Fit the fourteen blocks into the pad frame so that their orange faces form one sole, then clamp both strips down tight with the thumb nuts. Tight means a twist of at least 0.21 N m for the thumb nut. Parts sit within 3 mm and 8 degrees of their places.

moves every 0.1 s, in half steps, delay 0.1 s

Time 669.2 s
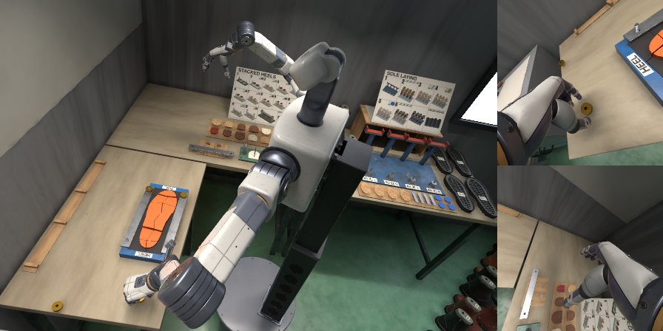C543 R491658560500600500410500543096t515488623i521606624m504606625r487607622l472604602e581652573 L453757357500600500600500503027t515483624i515423626m506457574r490460566l479461559e498643312

L499504498500492500500
L497508499500490500500
L497510499500490500500
L497514499499490498500
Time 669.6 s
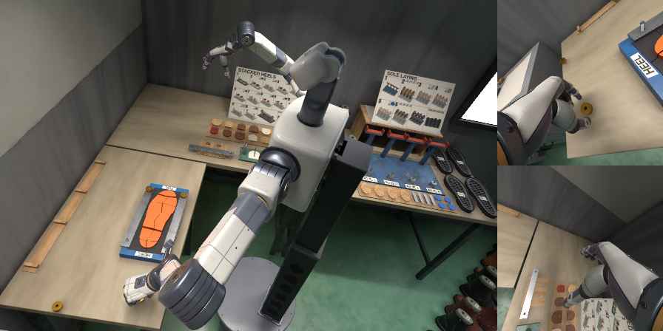C543 R491658560500600500410500543096t515488623i521606624m504606625r487607622l472604602e581652573 L453759356499600500600501509027t515483624i515423626m506457574r490460566l479461559e498645312

L497514499499490498500
L498512501
L500512500
L500508500
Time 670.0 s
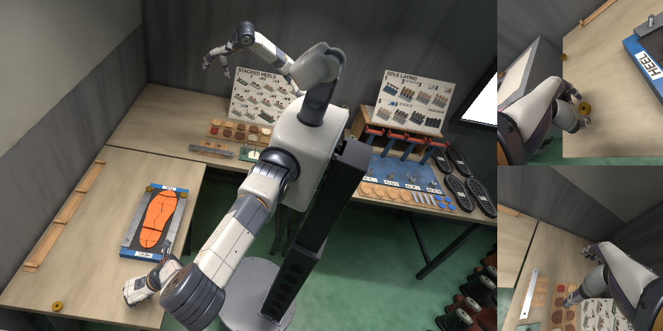C543 R491658560500600500410500543096t515488623i521606624m504606625r487607622l472604602e581652573 L453761356500600500599500514027t515483624i515423626m506457574r490460566l479461559e498649312

L500506500
hold
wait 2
Lt500495500i500505500
hold
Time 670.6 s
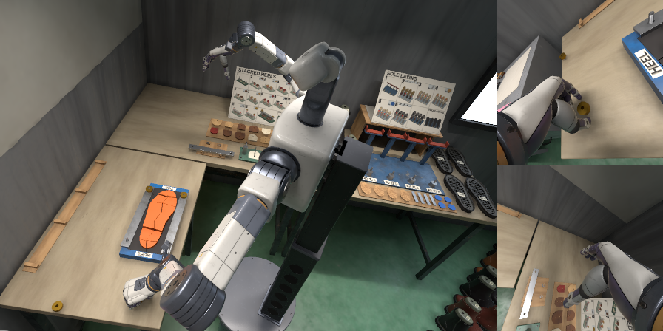C543 R491658560500600500410500543096t515488623i521606624m504606625r487607622l472604602e581652573 L453762356500600500599500514027t515482624i515424626m506457574r490460566l479461559e498650312

Lt500495500i500505500
Lt500496500i500506500
Lt500496500i500506500
Lt500496500i500506500
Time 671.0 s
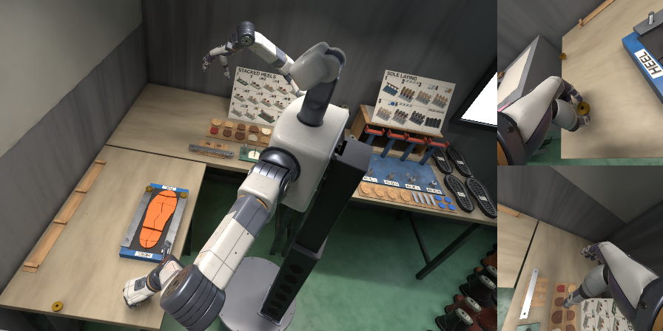C543 R491658560500600500410500543096t515488623i521606624m504606625r487607622l472604602e581652573 L453762356500600500599500514018t515476625i515431626m506457574r490460566l479461559e498650312

Lt500495500i500506500
Lt500497499i500504499
Lt500493498i501508498m500500498r500500498l500500499
Lt501490497i502510496m500500497r500500497l500500497
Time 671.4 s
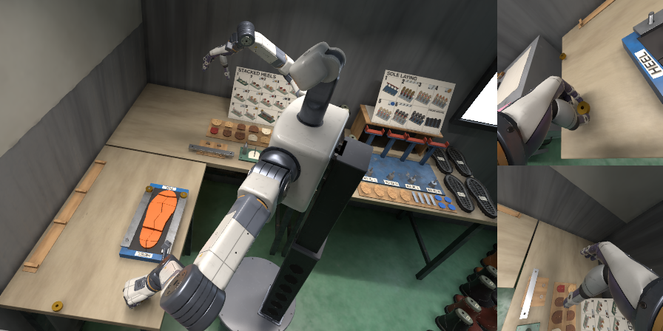C543 R491658560500600500410500543096t515488623i521606624m504606625r487607622l472604602e581652573 L453762356500600500599500514015t515475625i515434626m506457574r490460566l479461559e498650312

Li501510497m500500497r500500497l501500497
Lt501488497i501510497m500500497r500500497
Lm500500497r500500497l501499498
Lt500489498m500500497l500500498
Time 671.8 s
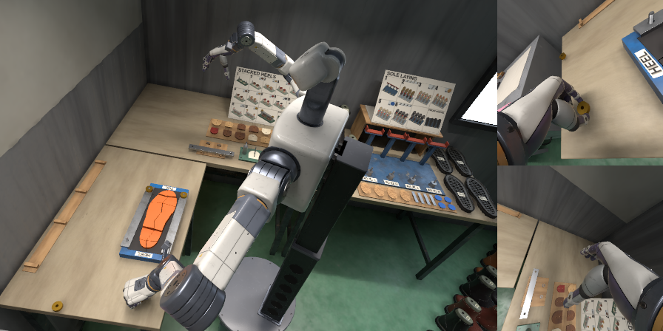C543 R491658560500600500410500543096t515488623i521606624m504606625r487607622l472604602e581652573 L453762356500600500599500514014t515474624i515434625m506457570r490460562l479461556e498650312

Lm500500497r500500497l500500498
Lm500500497l500500498
hold
Lm500500497r500499498l500499498
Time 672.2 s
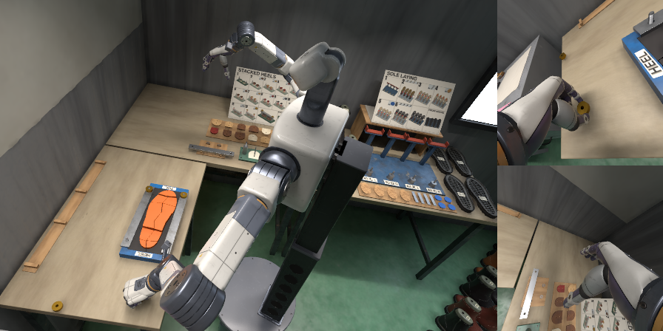C543 R491658560500600500410500543096t515488623i521606624m504606625r487607622l472604602e581652573 L453762356500600500599500514014t515474624i515434625m507457566r490460559l479460553e498650312

L500494500
L500488500
L500478500m500499499r500499499l500499499
L499468498
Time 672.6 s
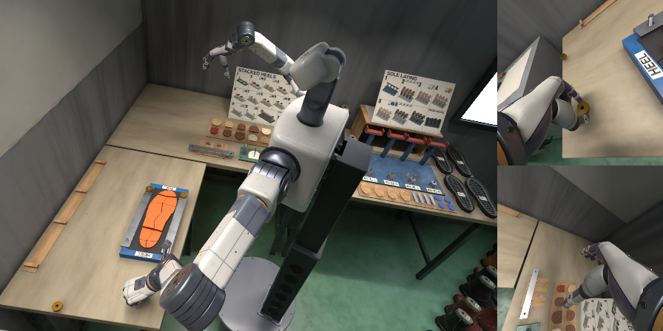C543 R491658560500600500410500543096t515488623i521606624m504606625r487607622l472604602e581652573 L453760356500600500599500514014t515474624i515434625m507456563r490459557l479459552e498647312

L499456498
L501450502t500492499i501507499m500499500r499499499
L507450519t500495499i501505499m500500502r500499500l500500501
L513456538m500500503r500500502l500500502
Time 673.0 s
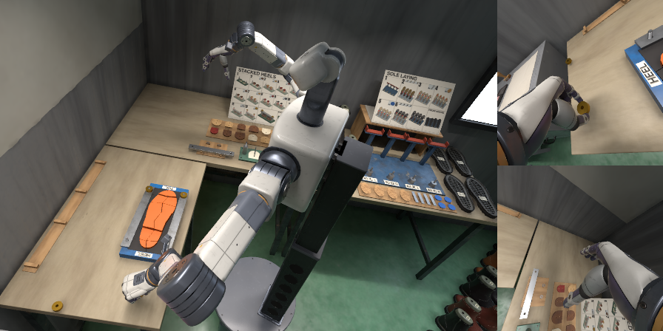C543 R491658560500600500410500543096t515488623i521606624m504606625r487607622l472604602e581652573 L453750357500600500599500514015t515474625i515434626m507455563r490458556l478459551e497638312

L518472558m500501503l501501502
L521486568t501493499i501507499
L525498575500500500500t501492498i501508498
L524500578t501491498i501509498m500499499r500500499l500499499
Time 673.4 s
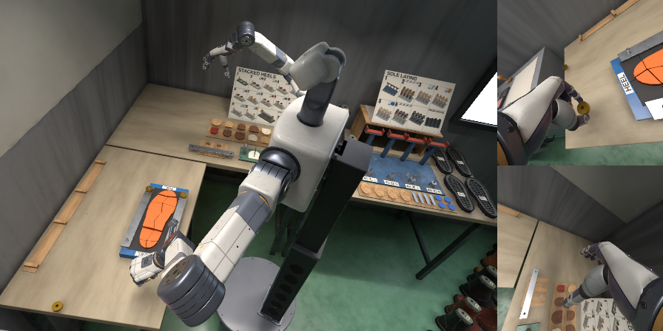C543 R491658560500600500410500543096t515488623i521606624m504606625r487607622l472604602e581652573 L457746371500600500599500514014t515474624i515434626m507456566r490458559l479460553e497645312

L525500579t501490498i501510498m500499498r500499498
L524500578t500489497i501511497m500499498l500499499e499590516
L523502576m500500498l500500499
L521502572r500500499l500500499
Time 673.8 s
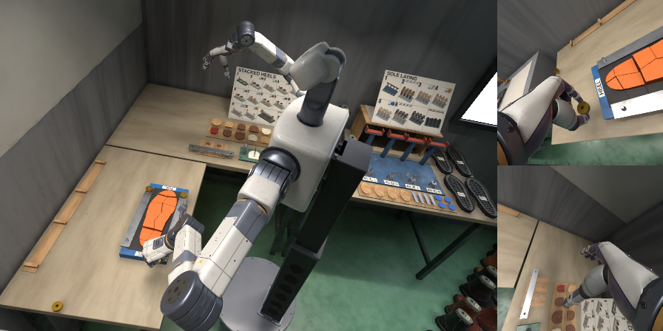C543 R491658560500600500410500543096t515488623i521606624m504606625r487607622l472604602e581652573 L462746387500600500599500514014t515474624i515434625m507455564r490457557l478458552e498664315

L521502563t500493498i501508498
L519500555t500495499i501505499m500500501r500500501l500500501
L514502545m500500503r500501502l501501502
L510504538r500501502l501501502
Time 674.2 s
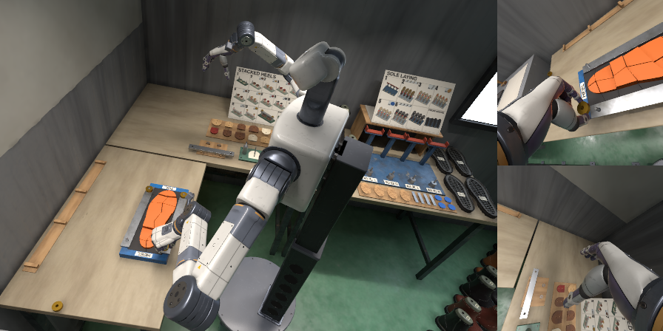C543 R491658560500600500410500543096t515488623i521606624m504606625r487607622l472604602e581652573 L466747398500600500599500514015t515475624i515434626m507456564r490458558l478459552e498679321

L506508521m500500503r500501502l501501502
L502508508t501493499i501506499l500500501
L500506500t501492499i501507499
Lt501491499i501509498m500500499r499499499l500499499
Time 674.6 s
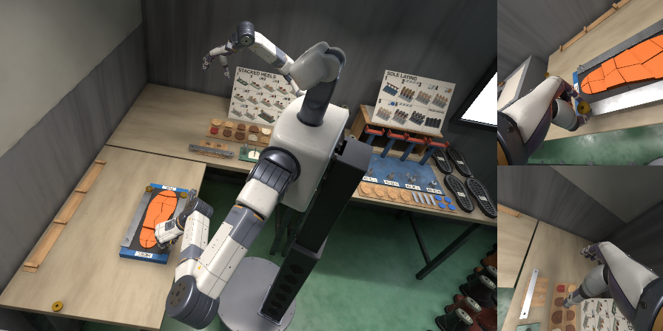C543 R491658560500600500410500543096t515488623i521606624m504606625r487607622l472604602e581652573 L467748401500600500599500514015t515474624i515433626m507456567r490459560l479460554e498683323

Lt500491498i501510497m500500498r499499498l500499498
Lt500490498i501511497m500500497r500499498
Lt500489497r500499498
Lm500499498r500499498l500500499
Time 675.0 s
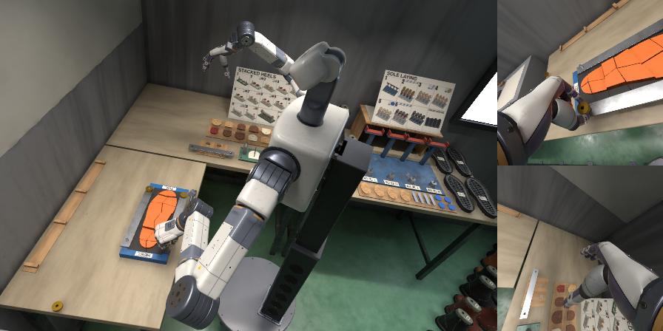C543 R491658560500600500410500543096t515488623i521606624m504606625r487607622l472604602e581652573 L467748401500600500599500514014t515474625i515434626m507456564r490458558l478459552e498683323

hold
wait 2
L498500501
L499502503
hold
